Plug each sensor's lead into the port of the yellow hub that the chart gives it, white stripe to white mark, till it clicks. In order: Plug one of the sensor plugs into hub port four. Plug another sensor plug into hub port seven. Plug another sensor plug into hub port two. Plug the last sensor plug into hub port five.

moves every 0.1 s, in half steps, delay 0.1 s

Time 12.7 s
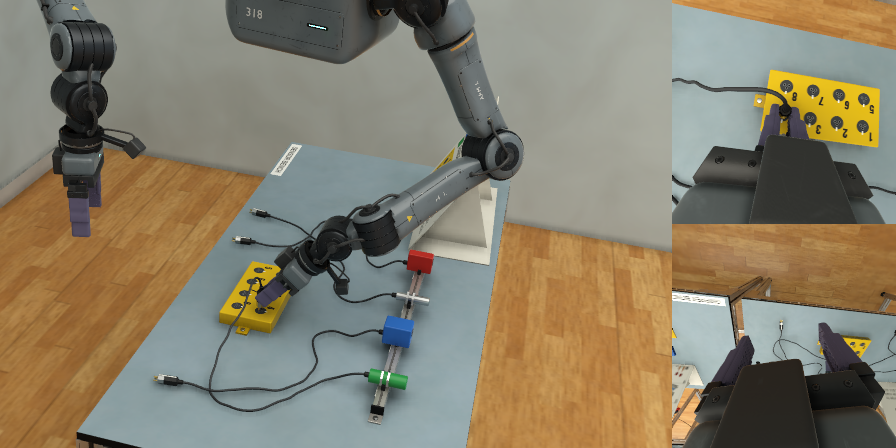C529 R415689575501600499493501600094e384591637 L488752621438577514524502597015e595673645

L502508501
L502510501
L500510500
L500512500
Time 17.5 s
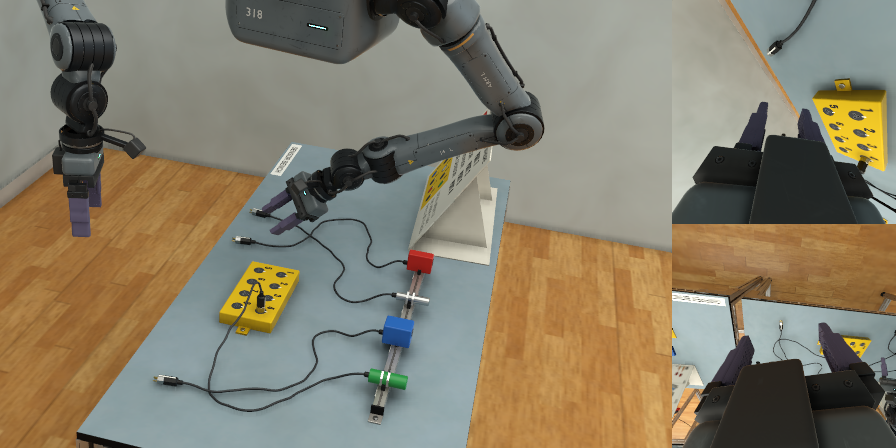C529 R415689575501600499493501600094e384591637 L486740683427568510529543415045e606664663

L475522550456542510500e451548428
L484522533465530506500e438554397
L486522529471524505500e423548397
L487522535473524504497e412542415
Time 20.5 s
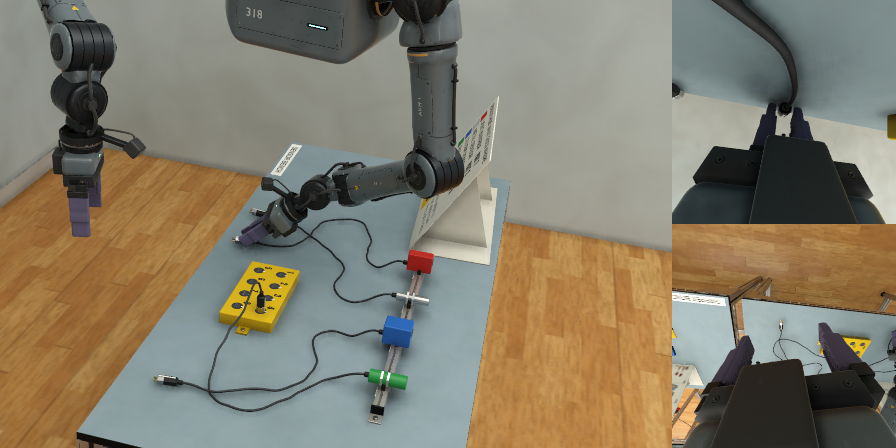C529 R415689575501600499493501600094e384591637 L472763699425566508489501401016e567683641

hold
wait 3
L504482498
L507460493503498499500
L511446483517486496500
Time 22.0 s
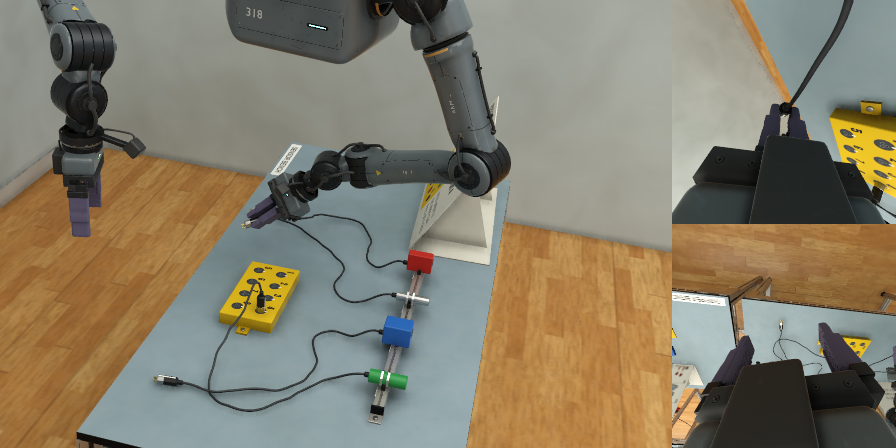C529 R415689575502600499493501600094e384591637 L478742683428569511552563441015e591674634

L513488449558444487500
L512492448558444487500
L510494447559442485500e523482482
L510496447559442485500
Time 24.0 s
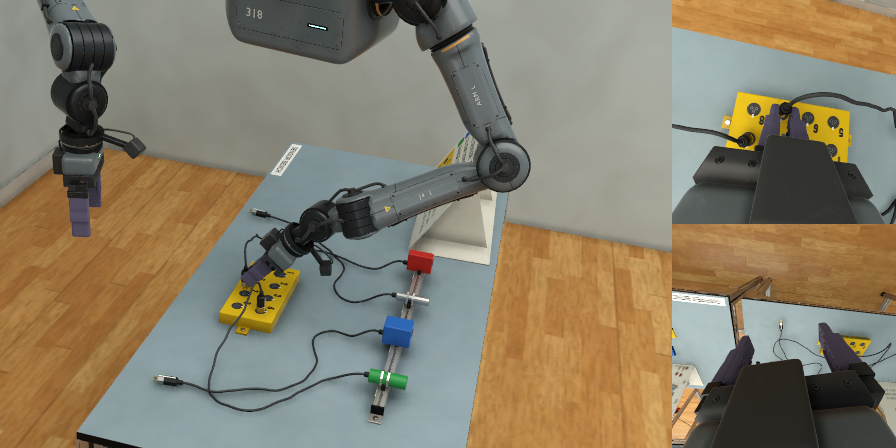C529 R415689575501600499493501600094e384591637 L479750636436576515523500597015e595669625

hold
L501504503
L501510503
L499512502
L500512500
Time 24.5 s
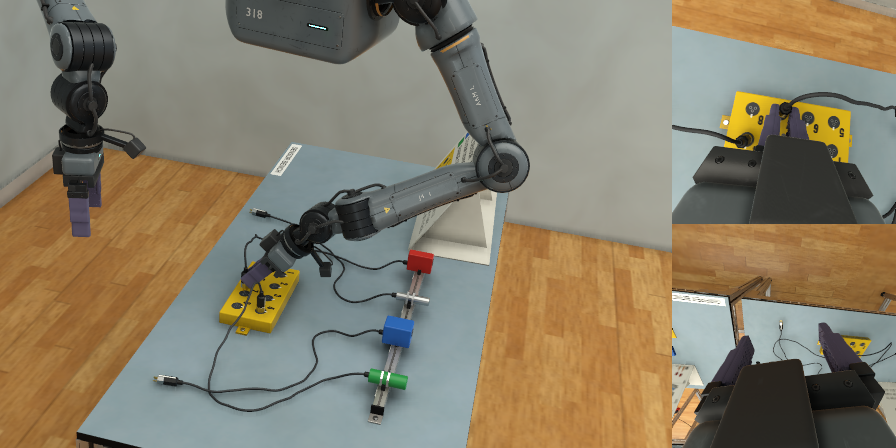C529 R415689575501600499493501600094e384591637 L479752636436576515523500597015e595670625

L501512498
L501512498
L500512500
L500512500
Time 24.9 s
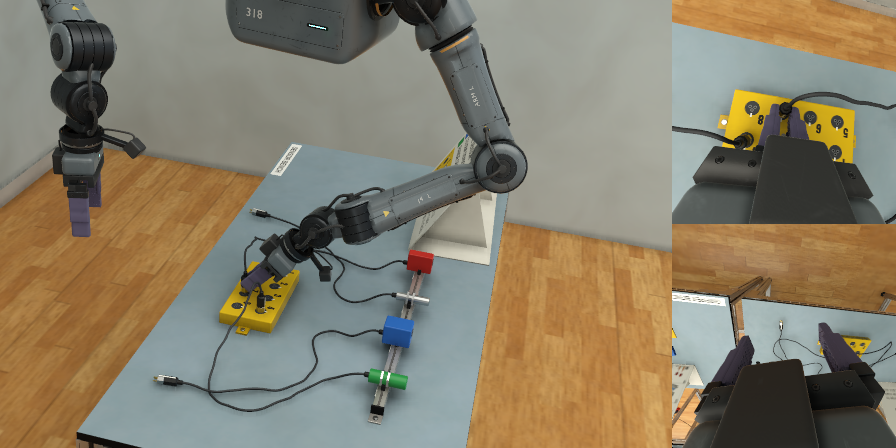C529 R415689575502600499493501600094e384591637 L479753636436575515523500597015e594670625

L500514500
L500516500
L500518500
L500516500
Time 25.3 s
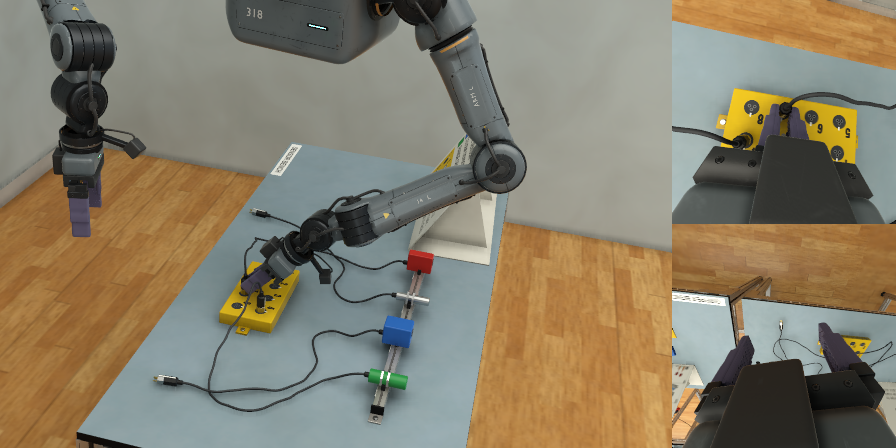C529 R415689575502600499493501600094e384591637 L479755636436575515523500597015e594670626

L500500500500500500500
L500500500499500497500
hold
hold
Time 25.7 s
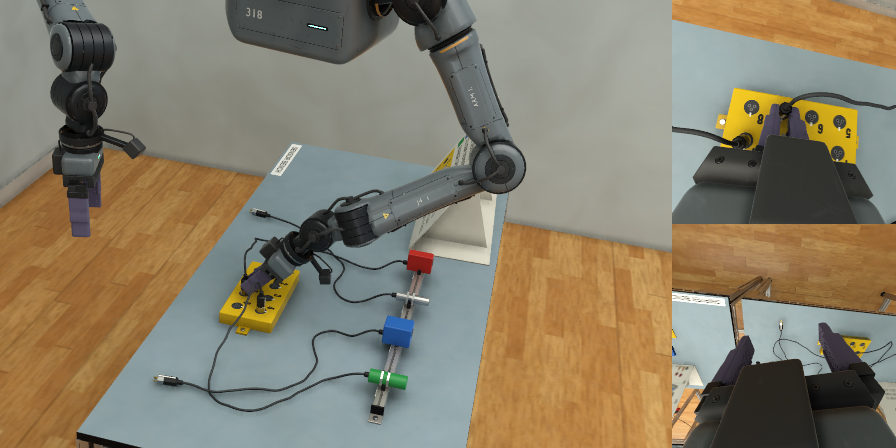C529 R415689575501600499493501600094e384591637 L479755636436575515523500597015e594671626

hold
hold
L500498500
hold
hold
L499498502500500500514
L499498502500500500511
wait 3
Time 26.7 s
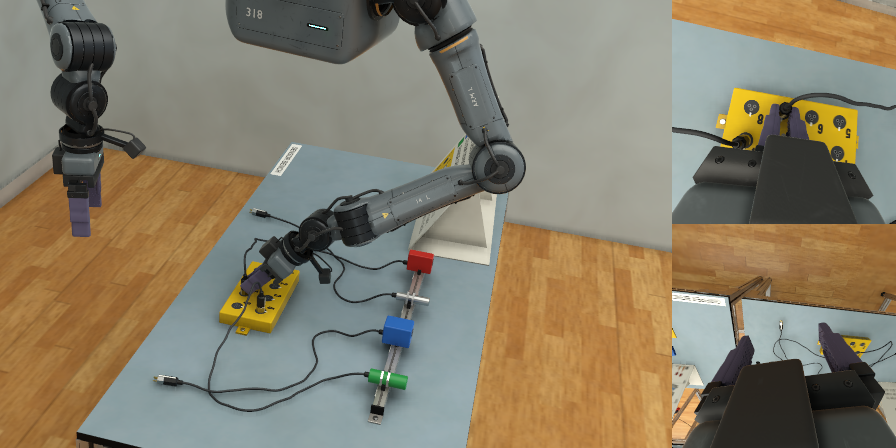C529 R415688575501600499493501600094e384591637 L479755636436576515523500597022e594671626

L501500498
L509492496
L520476494
L536460492
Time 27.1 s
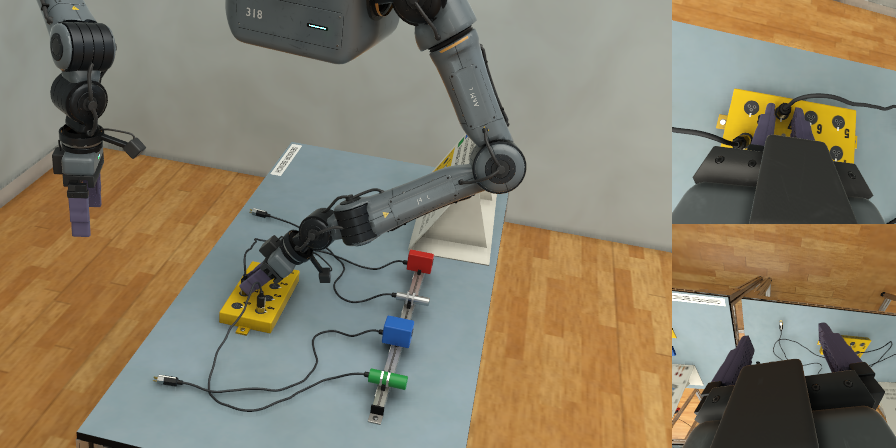C529 R415688575501600499493501600094e384591637 L480753636436576515523500597026e596669625

L549446491
L552436507494506501500
L553432536485518505500
L540444568472536511503
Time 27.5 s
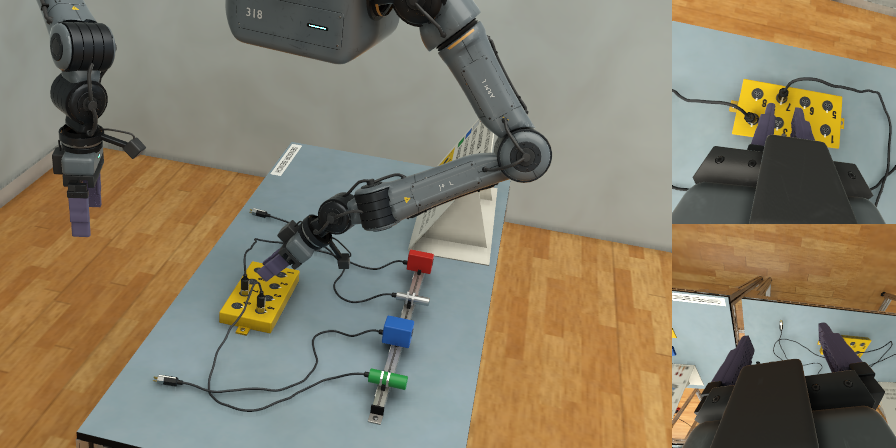C529 R415688575502600499493501600094e384591637 L491740636436576515527503596026e609658623

L521464589455556514500
L505482600445570520507
L497492602441574522500
L496500599438574522511
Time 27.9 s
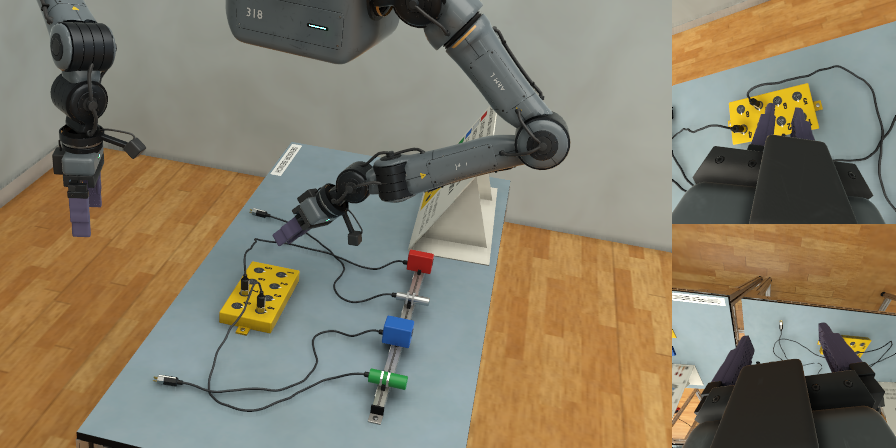C529 R415689575502600499493501600094e384591637 L495733656435574518562538569032e612657628

L496502599437574524500
L495504597436574526504
L493508597436572526500
L492512599435572525504
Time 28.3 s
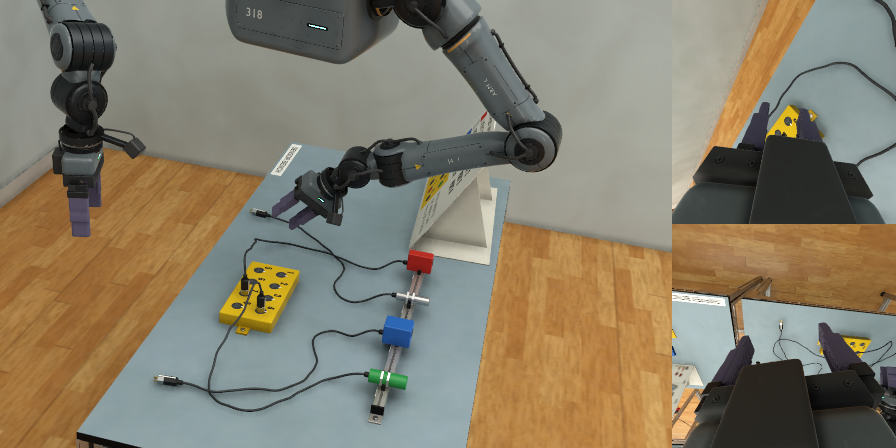C529 R415689575502600499493501600094e384591637 L493734678432570521572569502041e609662636

L490512598435572525500
L489514595435572528500e460534526
L486520593435570528500e453536525
L485526590435570528500
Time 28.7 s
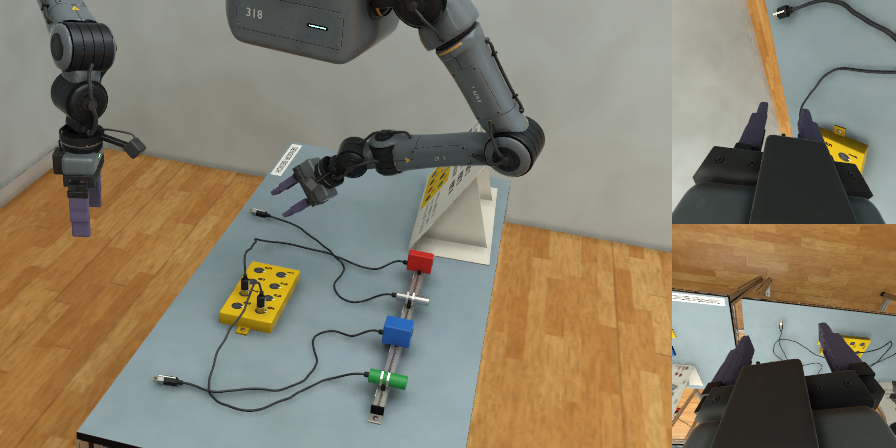C529 R415689575501600499493501600094e384591637 L491737700430568524540564435045e600670643

L487528591434568529500
L487528584440562528505e435534520
L486528574450552523500e419538501
L483528560455544519500e389542477
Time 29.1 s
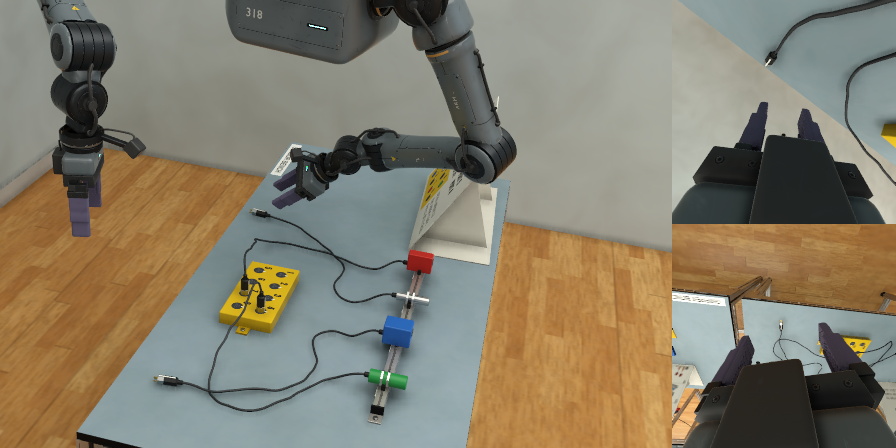C529 R415689575501600499493501600094e384591637 L488743720429565527490528405045e585678647

L484536551464534515500e386536482
L483544546475526510497e409522509
L486542536485516505500e443510523
L486534522493508503500
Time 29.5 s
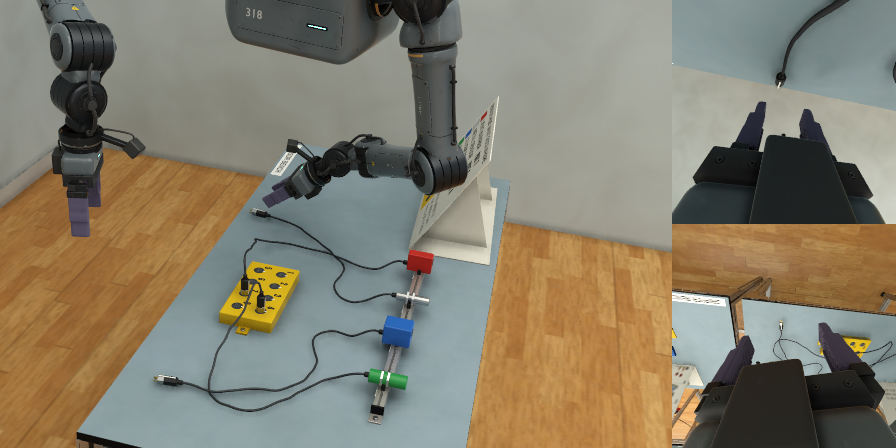C529 R415688575501600499493501600094e384591637 L485752731429564528465502406050e565683647

L490522508
L496508502
hold
hold
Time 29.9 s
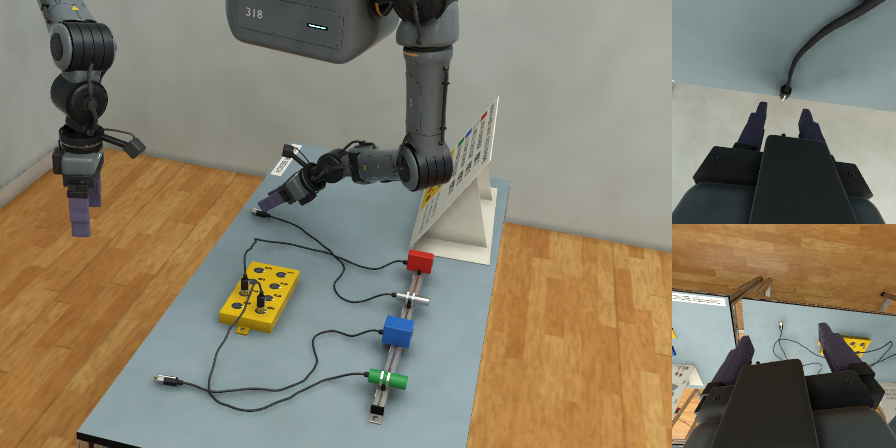C529 R415689575501600499493501600094e384591637 L483755733429564528463500407047e563683649

hold
hold
L493514503500500500503
L486526508500498500492
L482528510
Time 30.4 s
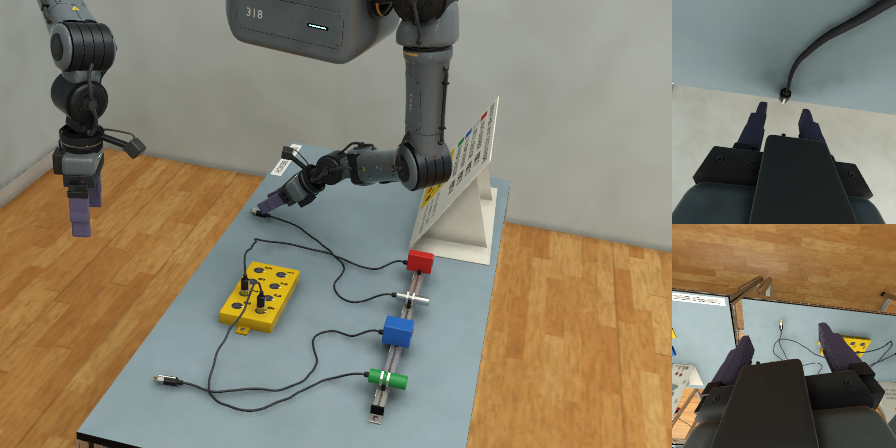C529 R415689575501600499493501600094e384591637 L481759733428564528464500407047e562684651

L487526509500500500489
L492522502
L493516500
L497510501
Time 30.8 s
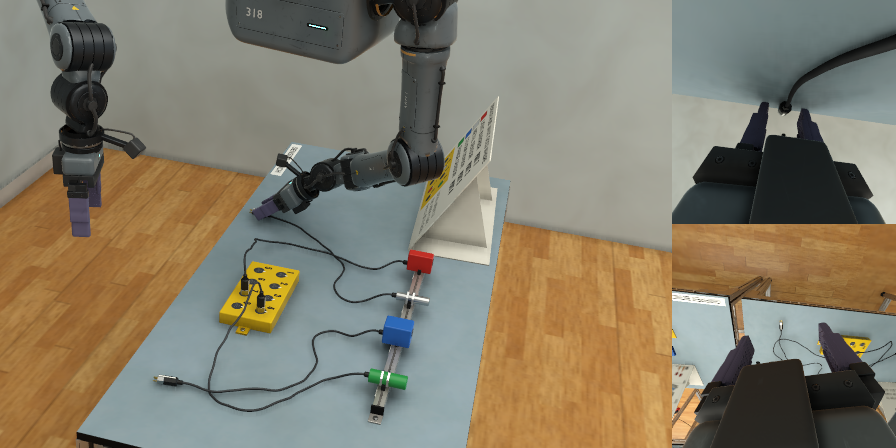C529 R415689575501600499493501600094e384591637 L479763734428564528464500407036e559684655

hold
L500502500500500500464
hold
hold
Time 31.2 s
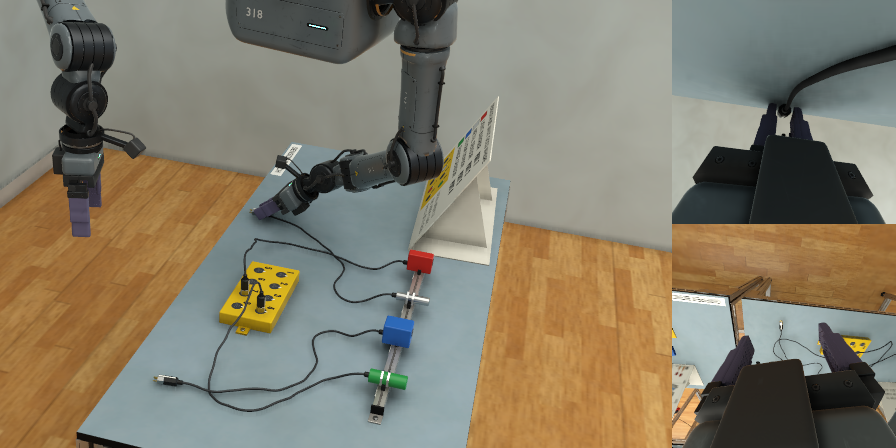C529 R415689575501600499493501600094e384591637 L479763734428564528464500407015e559684655

hold
L500502500
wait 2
L504482498
L507462493501498498500
L512448477510490495500
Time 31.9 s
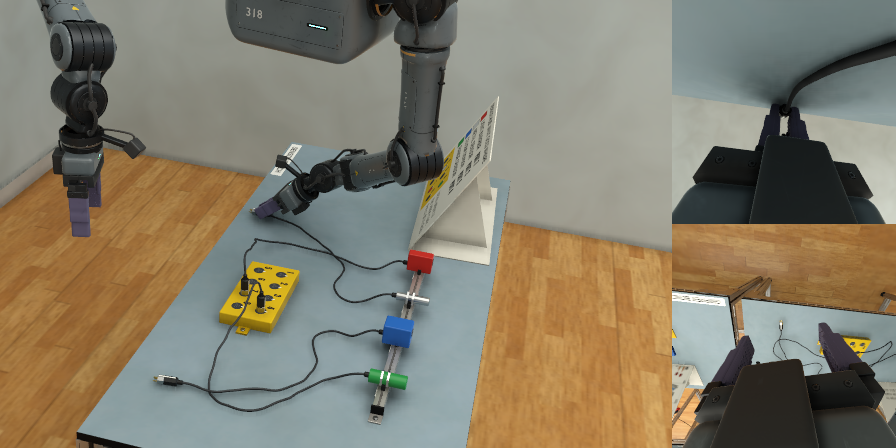C529 R415689575501600499493501600094e384591637 L480761734428564528464500407015e561684652

L515442462520480491500
L518448450534466484500
L519458444547452478500
L519466441554444478500
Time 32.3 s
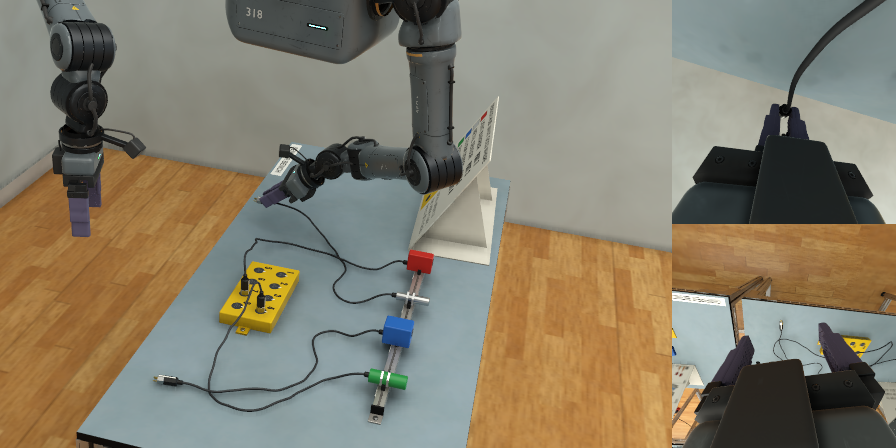C529 R415689575502600499493501600094e384591637 L483749725429566527484522404015e573682643

L519472441556442476500
L517478440556442476500
L517482440556442476500
L516486437554442478500
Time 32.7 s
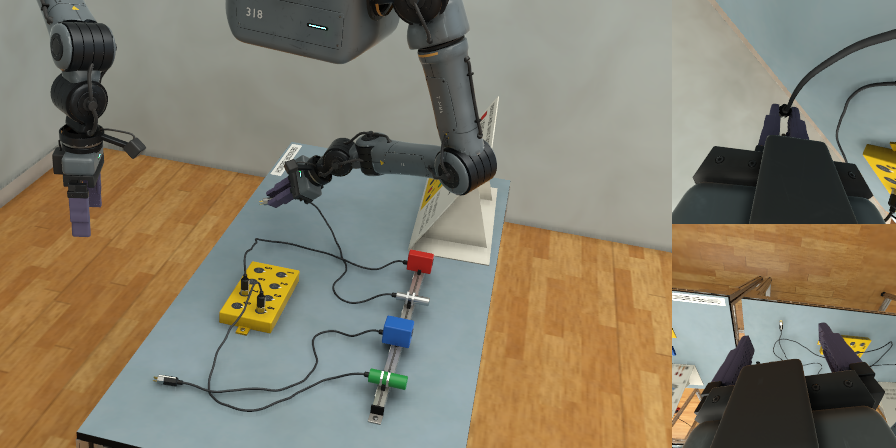C529 R415689575502600499493501600094e384591637 L487743711431568524531559425015e587677639

L516488434553440477500e547474478
L517490435554440478500
L517492435554440478500
L517496432554438478500
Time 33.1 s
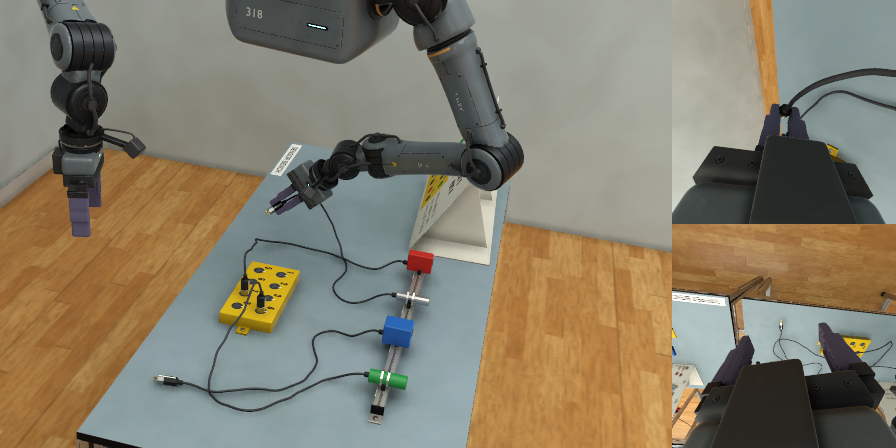C529 R415688575502600499493501600094e384591637 L490741697432570522566571477015e597670635

L514498433552438478500
L512500432552438478500
L511500434551438480500
L512500432552436481500
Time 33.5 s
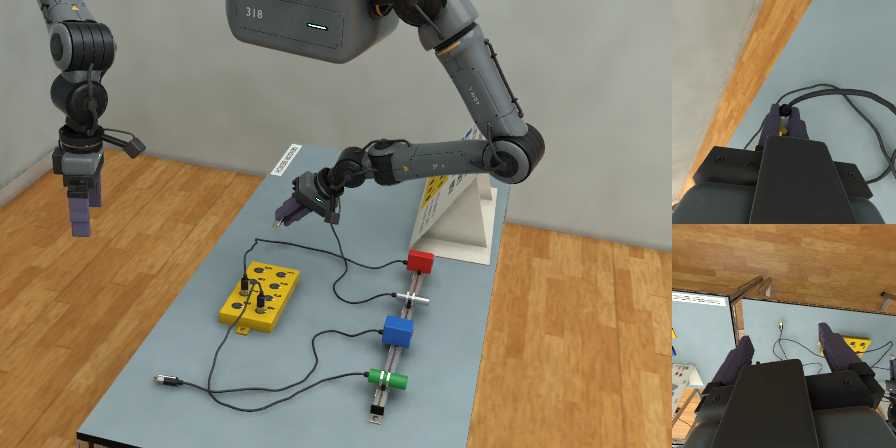C529 R415689575502600499493501600094e384591637 L494740681435573519574556538015e604665632

L511500434552436481500
L510504433551436480500
L508508432550436482500e511484479
L505514425543444485500
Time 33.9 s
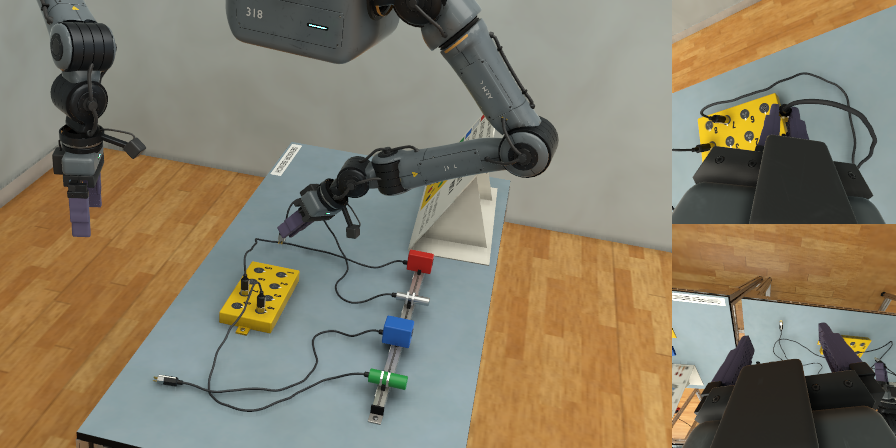C529 R415689575502600499493501600094e384591637 L496741666437576516549522585015e609660628

L502520418534456488500
L498526425520474494500
L489530439507490497500
L485528457501498498500
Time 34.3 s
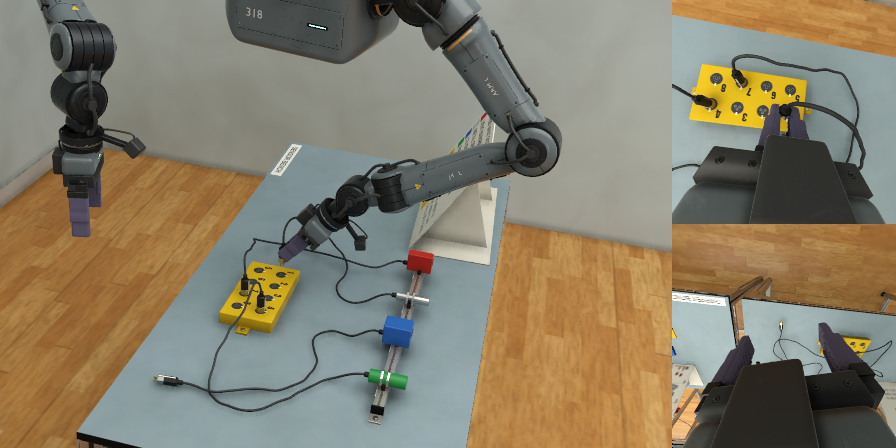C529 R415689575501600499493501600094e384591637 L497746649438577515524500597015e607660623

L484522476
L490514489
hold
L500500500
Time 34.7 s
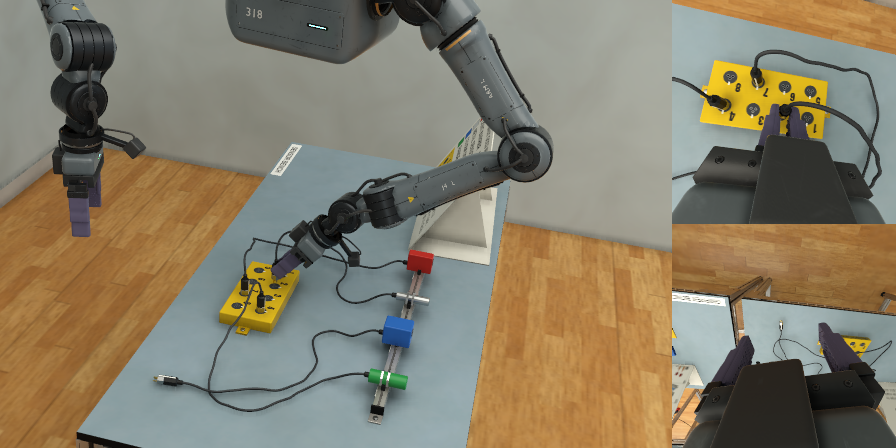C529 R415689575501600499493501600094e384591637 L494750645438577515524500597015e605662622

hold
hold
L503504499503498499500
L503506499503496499500
L503508499
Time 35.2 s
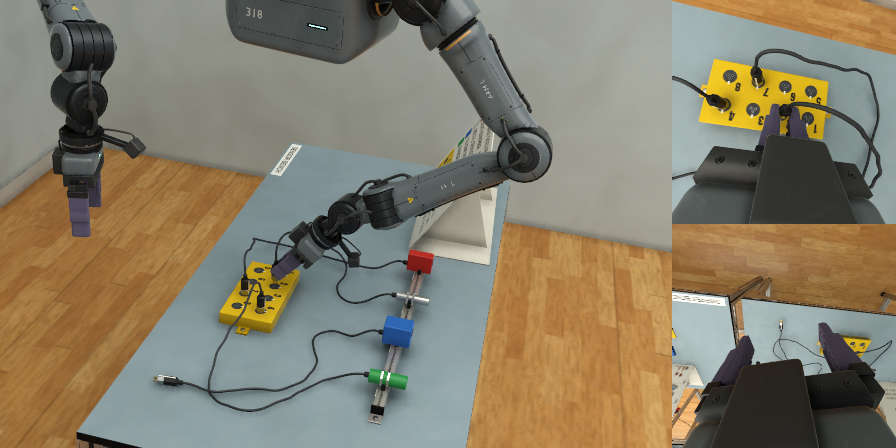C529 R415689575501600499493501600094e384591637 L494751644438577515523499597015e605662622

L502508501
hold
hold
hold
L498500499499502497500
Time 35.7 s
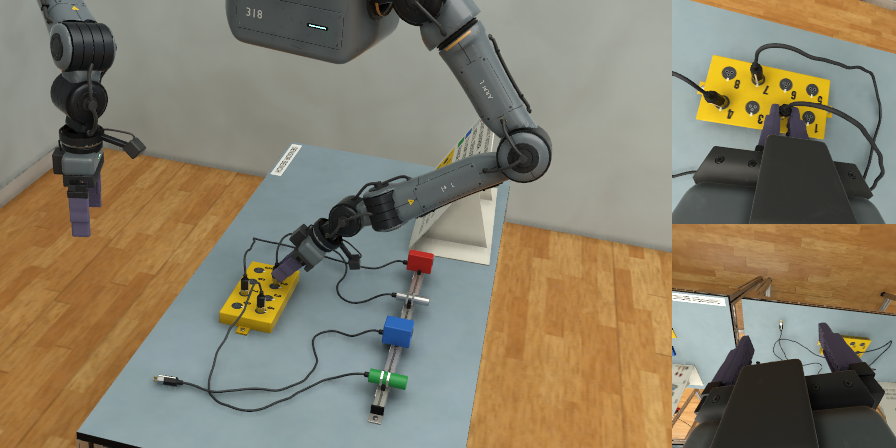C529 R415689575501600499493501600094e384591637 L494752645438577515522499597015e604662622

hold
L496498500
hold
L500500500
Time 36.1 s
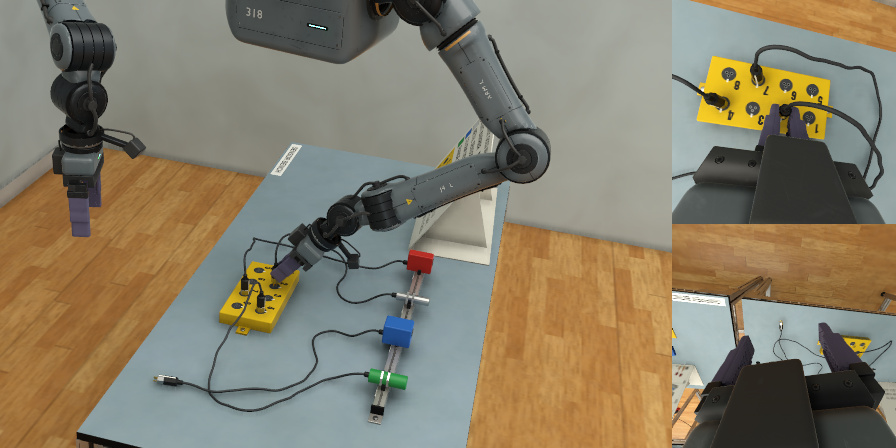C529 R415689575501600499493501600094e384591637 L494752644439578515523499597015e604662622

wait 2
L500502500
L500506500
L498510499
L500512500
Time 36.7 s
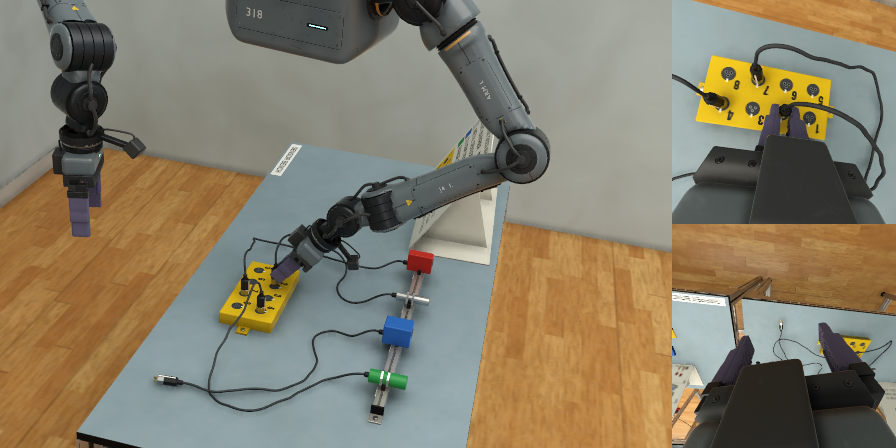C529 R415689575502600499493501600094e384591637 L494753644439578515523499597015e603663622

L501512498
L500514500
L500516500
L501518498
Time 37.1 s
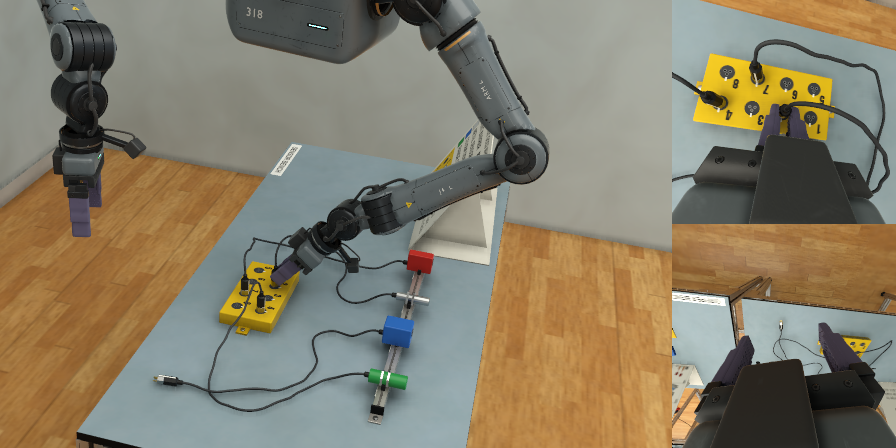C529 R415689575502600499493501600094e384591637 L494754644439577516523499597015e603663622

L501516498
L501514498
L498516499498500496500
L498500499499500497500
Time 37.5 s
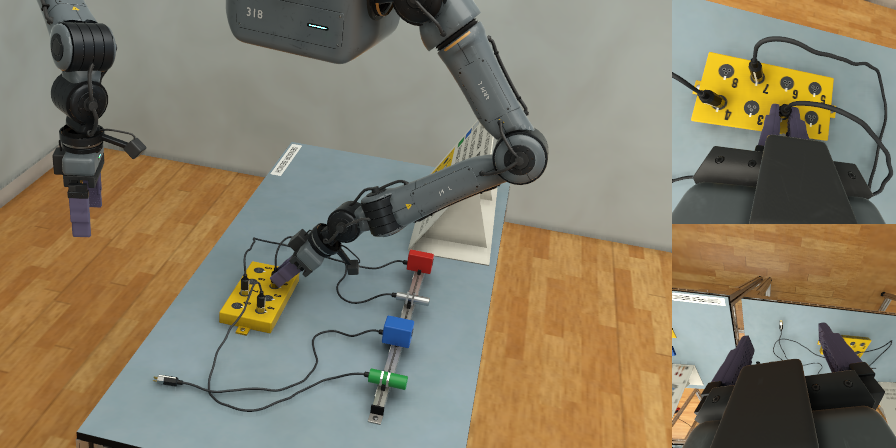C529 R415689575502600499493501600094e384591637 L494755644439577515523499597015e603663623

hold
hold
hold
hold
hold
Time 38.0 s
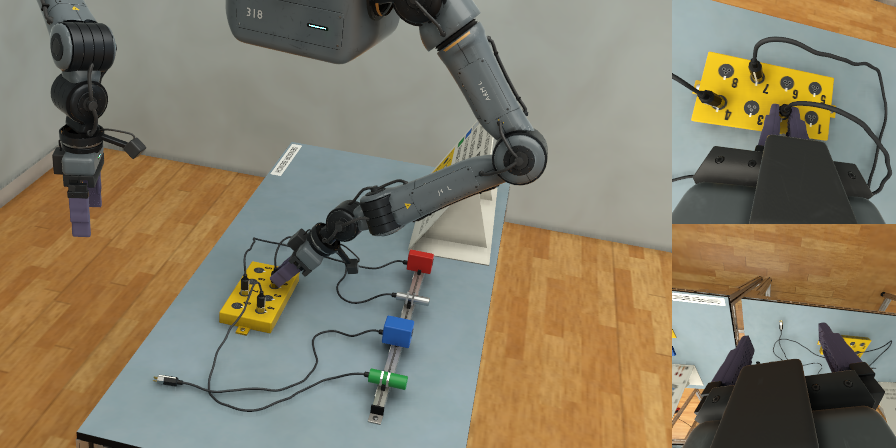C529 R415689575502600499493501600094e384591637 L494755644439578516523499597015e603663622

L499498497498500499500
hold
hold
hold
L499496497
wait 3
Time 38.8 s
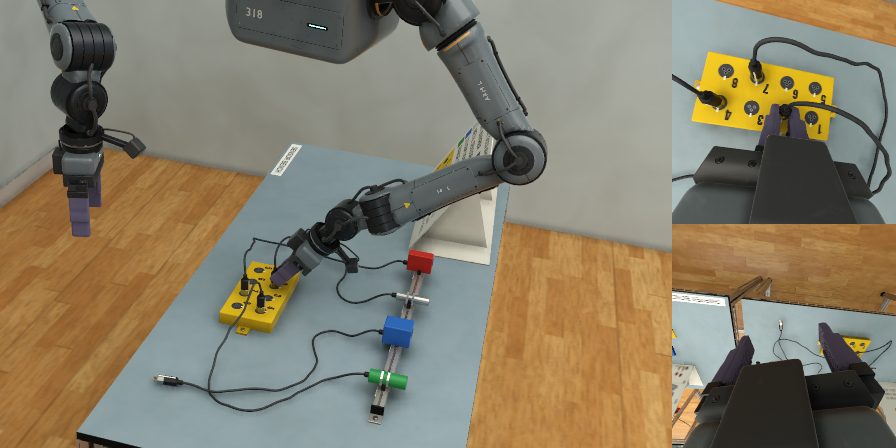C529 R415689575501600499493501600094e384591637 L494755644440579515523499597015e603663622

hold
L501500498500500500500
hold
hold
hold
L500500500
hold
hold
hold
L500500500500500500514
L500500500500500500511
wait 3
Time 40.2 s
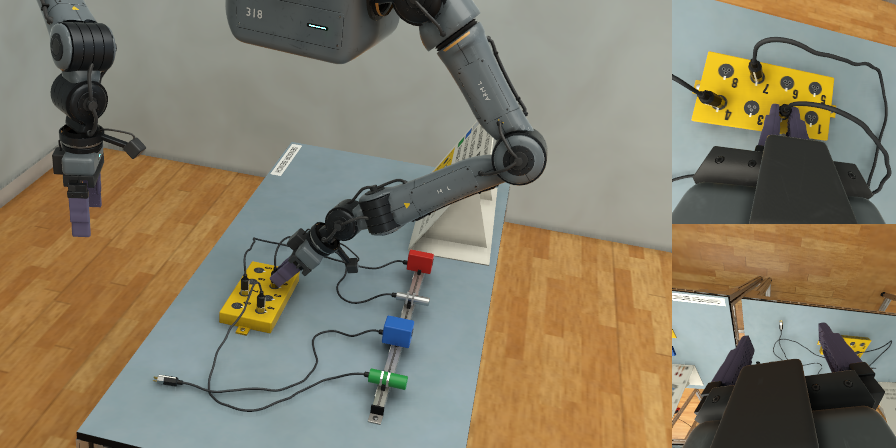C529 R415689575501600499493501600094e384591637 L494755644440579515523499597024e603663622

L500500500
L503496499
L512482496499500502500
L526464493
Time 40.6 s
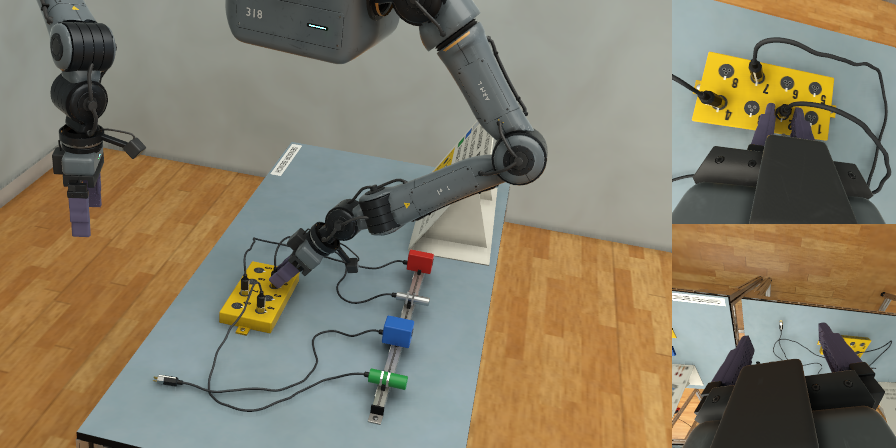C529 R415689575501600499493501600094e384591637 L494754644440579515523499597026e604662622

L538448489
L542436479503498499500
L534428458513486499500
L517432435524468496503
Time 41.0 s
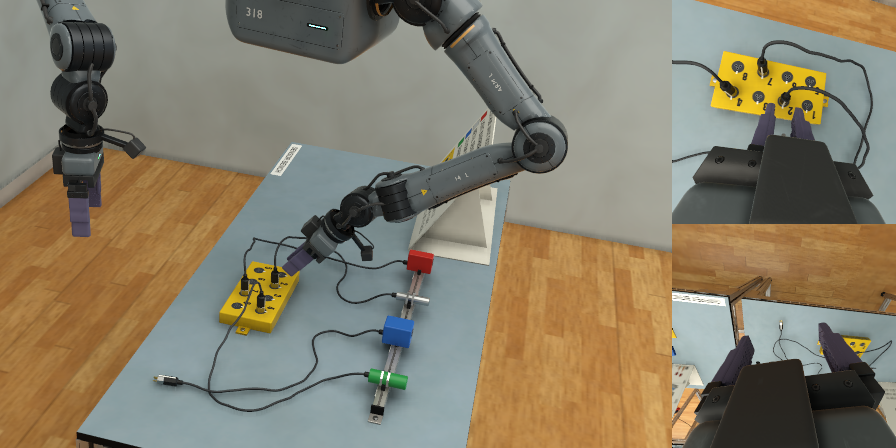C529 R415689575502600499493501600094e384591637 L502741641440578515521497598026e614650618

L491454421539450494500
L467476418554434494507
L455490417559428493500
L454496423561426494511
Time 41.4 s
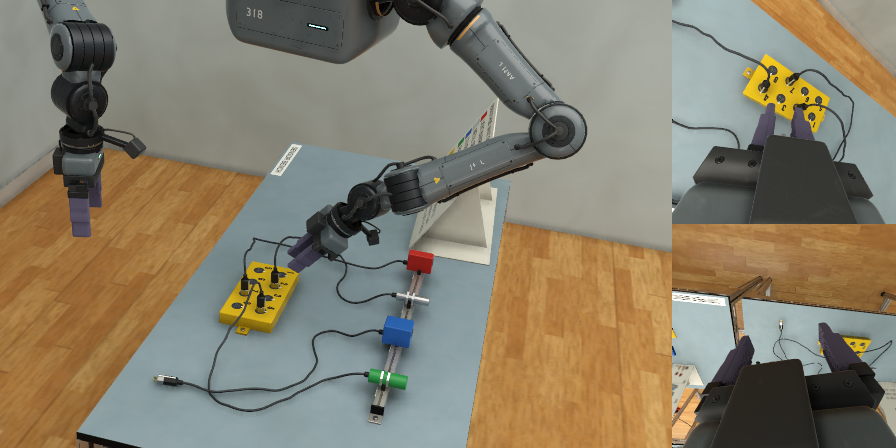C529 R415689575501600499493501600094e384591637 L499733623437576515480465592029e612649613

L452502427564426493500
L449506427565428494504e459532486
L446506428565428494500
L446508428566428492504
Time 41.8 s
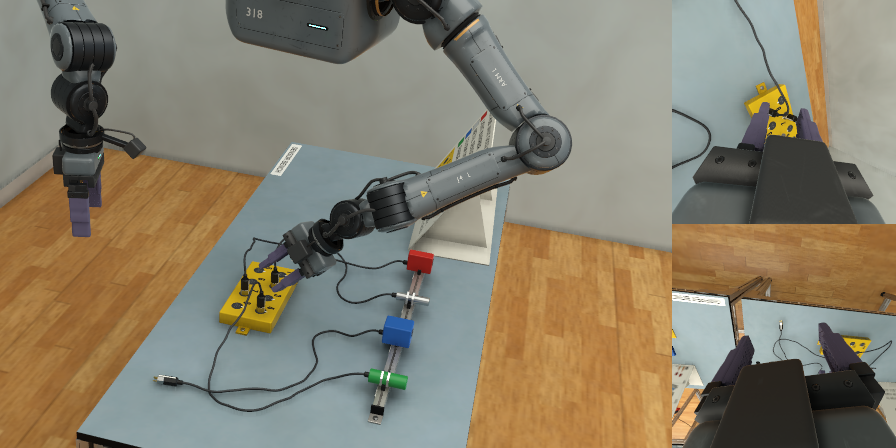C529 R415688575501600499493501600094e384591637 L489733607432572514438434542041e604656610

L449514432566430492500
L449516432568432493500
L447518433568432493500
L446520432568432493500
